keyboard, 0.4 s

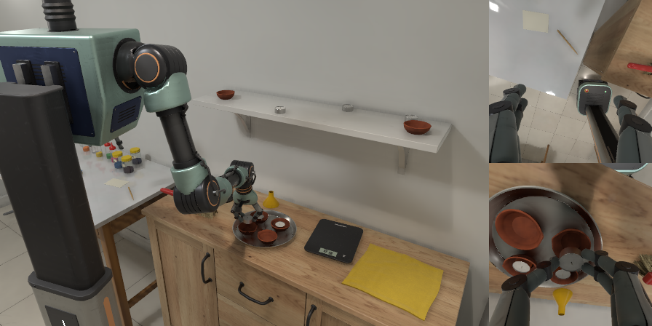R -4 761 1136, 7 96 26, -96 0 28, 32, tips 0 -25 146, 12 24 146, -12 24 146. L -602 561 1409, 0 100 0, 94 0 -33, 126, tips 0 75 145, 12 -74 147, -12 -74 147. Base. Camera 834, -1 43 91, 100 2 0

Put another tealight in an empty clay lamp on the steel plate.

R> f1 x15
